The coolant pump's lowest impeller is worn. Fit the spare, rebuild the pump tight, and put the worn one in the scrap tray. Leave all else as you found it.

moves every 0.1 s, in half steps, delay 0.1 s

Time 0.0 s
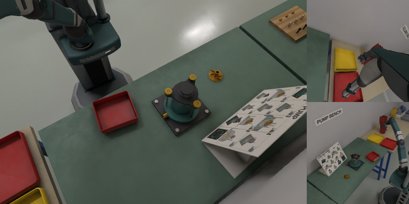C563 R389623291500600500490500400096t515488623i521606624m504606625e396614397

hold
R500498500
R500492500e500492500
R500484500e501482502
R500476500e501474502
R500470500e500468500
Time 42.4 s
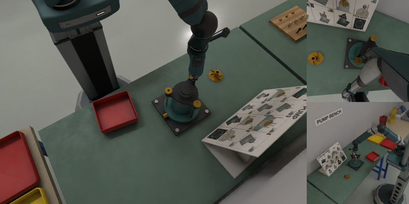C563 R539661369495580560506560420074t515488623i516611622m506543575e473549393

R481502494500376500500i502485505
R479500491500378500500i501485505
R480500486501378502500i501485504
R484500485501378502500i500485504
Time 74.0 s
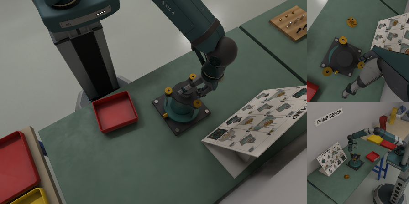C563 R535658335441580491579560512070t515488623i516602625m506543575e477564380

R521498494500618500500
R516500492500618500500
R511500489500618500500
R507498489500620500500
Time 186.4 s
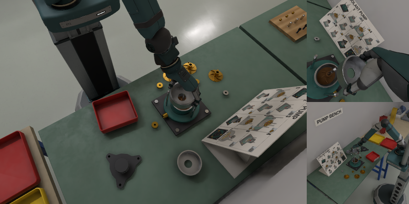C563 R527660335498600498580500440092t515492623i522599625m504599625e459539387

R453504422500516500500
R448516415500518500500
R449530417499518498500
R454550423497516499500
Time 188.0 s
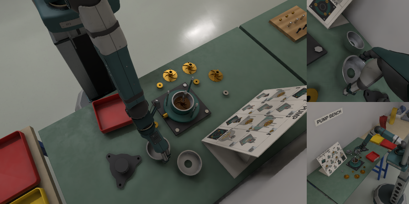C563 R505703297497600498560500420092t515492624i522599625m504599625e460575357

hold
R500502500t501528502i499478502m500488500
Rt500509501i499493501m500496500
Rt500499500i500501500m500501500
Rt500497500i500503500m500503500
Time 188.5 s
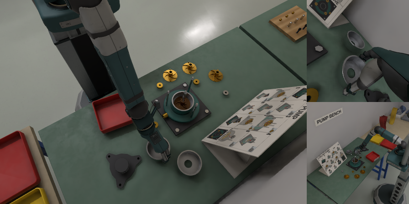C563 R505704297498600498560500420093t515492623i522601624m504600625e460576357

R500502500t500495499i500504500m500504500
Rt500491497i500510497m500512497
Rt500492497i499509497m500509498
Rt500495497
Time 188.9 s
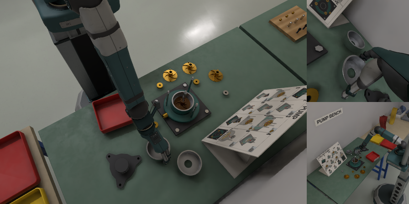C563 R506704297498600498560500420096t516484622i522609623m504608624e460576357

Rt500500499i499500500
Rt500503501
R500500500i500497501
hold
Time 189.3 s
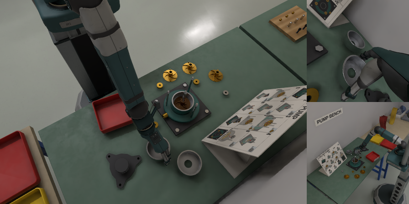C563 R506704297498600498560500420096t515483621i521611622m504611623e460576357

R500498500
R500484500
R501468502
R501460502
R501462502
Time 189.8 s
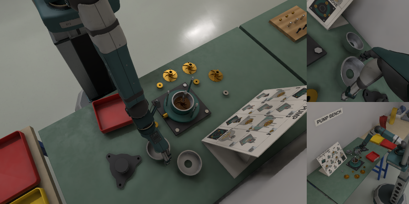C563 R506701297498600498560500420096t515483621i521610622m504611623e460573357

R500476500
hold
hold
hold
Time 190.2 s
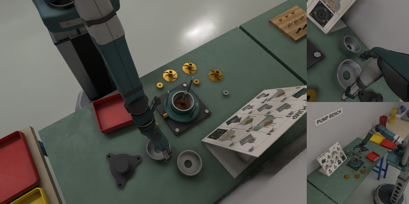C563 R506695297498600498560500420096t515483621i521610622m504611623e459569359

R505486507500498500500t500513503i500487503m500487502
R510472515500496500500
R516460524500496500500t500511503
R518456532500494500500t500504501i500489501m500487500
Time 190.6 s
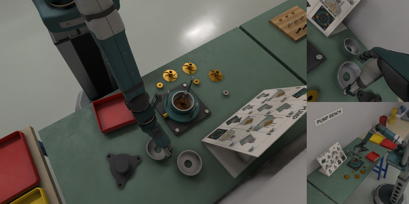C563 R507692299498600498562500421090t515494624i521599625m504600625e459567360

R521450539500494500500i500487500m500488500
R524442546502492499500i500488500m500488500
R532434556502490499500t500489497i500489500m500488500
R536430561502490499500i500488500m500488500
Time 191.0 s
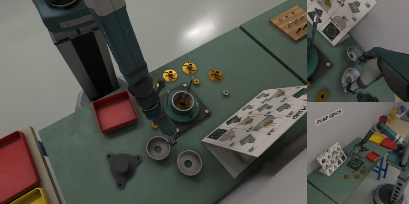C563 R512680308498600498566500425075t516496624i521585625m504587625e459557367

R540432566502488499500t500501500i500499500m500499500
R544438571502486499500t500519503i500496500m500501500
R547452578502486499500t500502501i500496500m500495500
R548466582502484499500t500506501i500495500m500495500
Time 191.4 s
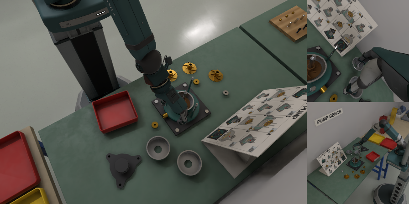C563 R520666323499600498573499431067t516498625i521579625m504582625e459545378

R546480581502484499500t500509499i500497500m500495500
R542490576502486499500t500511500m500498500
R539504569502488499500t500510500m500498500
R533520558502490499500t500511500
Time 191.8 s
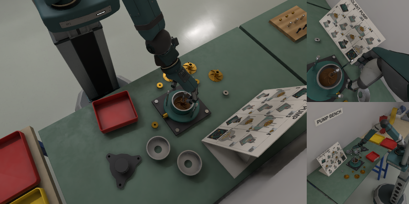C563 R529662339500600499580500440054t516506625i521575625m504575625e460540386

R520548535502494499500t500512500
R508574514t500505500i500496500m500498500
R501588504500498500500t501518497i500486497m500493498
R503590501t500505500i500497500m500499500
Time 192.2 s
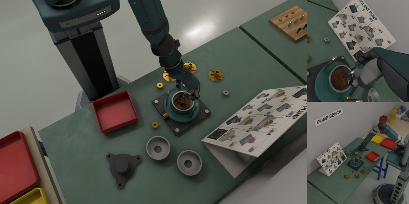C563 R533674345500600500582500443042t516516625i521573625m504573625e467546386

R501578502500500500500t499502500i500504500m500502500
R498560501t499495501
R498540501
R498524501
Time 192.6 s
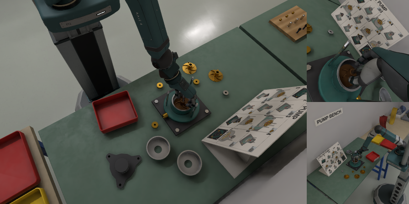C563 R533690346499600500582501443038t515521624i521573625m504574625e474557382

R500512500
hold
hold
Rt500507500i500495501m500495501
Rt500513500i500489500m500489500
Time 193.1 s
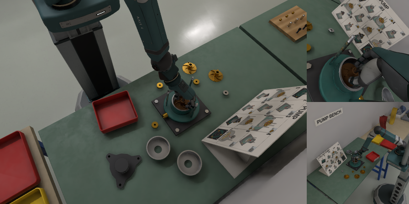C563 R533692346500600500582500443039t515520624i521574625m504574625e475560381

Rt500513500i500488500m500488500
Rt500502499i500497499m500499499
Rt501507498i500496499m500500499
Rt501514495i500493497m500499498
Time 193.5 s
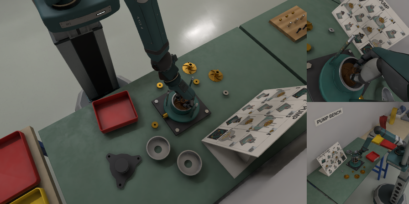C563 R533692346500600500582500443019t515529625i521564625m504563625e475560381

Rt502520493i500488496m500494498
R501498502t502518494m500495499
Rt502518494i499489497m500496500
Rm500498500
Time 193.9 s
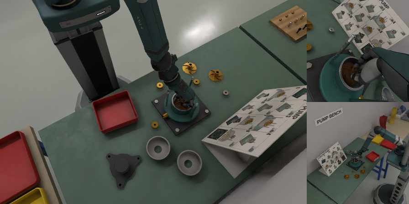C563 R532692346499600500582500443015t514532623i521562624m504561623e475560381

R503496501t503518494i499488496
R503490501m500498499
R501480502t504519494
R501464502
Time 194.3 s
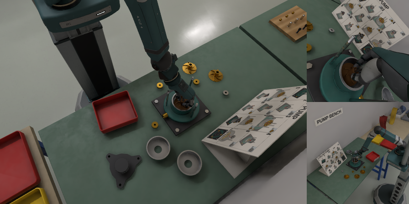C563 R532691346500600500582500443014t514532623i521562625m504559623e475560381

R500452500
R500442500
R500436500
R503434501t505517494i499486495
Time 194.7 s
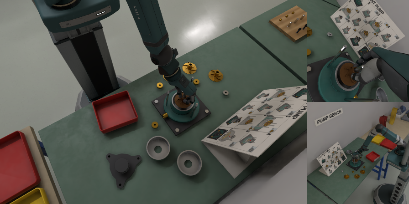C563 R532682346500600500582500443013t514533623i521563625m504559623e471553384

R503434501
R502432499
R502434499
R500442500
